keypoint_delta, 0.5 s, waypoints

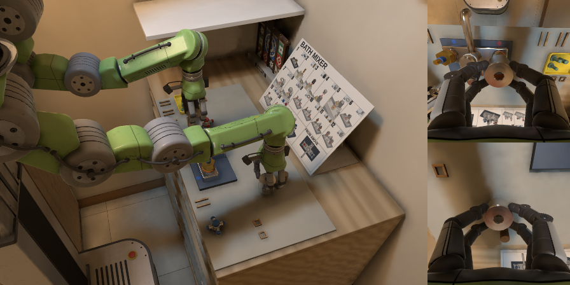R 167 840 645, 0 100 0, -33 0 95, 32, tips 20 -24 146, 18 24 146, -18 24 145, -18 -25 146. L -65 732 833, 0 100 0, -32 0 95, 33, tips 19 25 146, 18 -24 146, -18 -24 145, -18 24 145. Base. Camera 896, 0 72 69, 100 0 0

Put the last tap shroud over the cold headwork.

R456435511495499514505499486t499514496i500480493m500480493r500521493 L500550500505500488496500516t499487496i502521492m502518494r502479492 B500500500
